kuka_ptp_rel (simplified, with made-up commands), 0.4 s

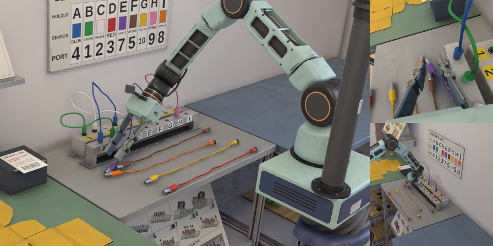R joints 5 55 6 90 55 51 46, 573 191 58, 1 70 -72, 100 0 1, 31. Torso joints 352. Base. Camera -614 1305 855, 59 -70 -39, -74 -67 9

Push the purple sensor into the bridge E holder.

PTP_REL {A1 -2.32, A2 -0.67, A3 0.38, A4 3.65, A5 1.65, A6 -8.83, A7 -2.77}
